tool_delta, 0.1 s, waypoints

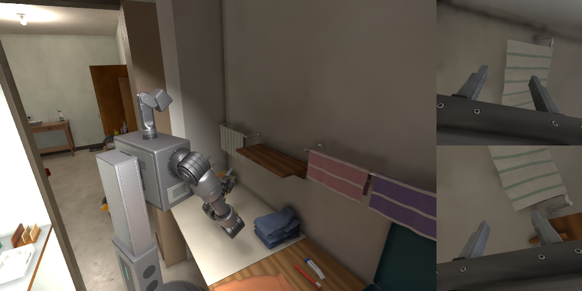R 64 640 1268, 50 -39 77, -22 -92 -32, 69. L -83 641 1505, 67 -43 61, -31 -91 -29, 69. Base. Camera 874, -2 33 94, 100 5 0

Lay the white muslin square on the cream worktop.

R498506537489498500500 L508498551499500500501 B500500500
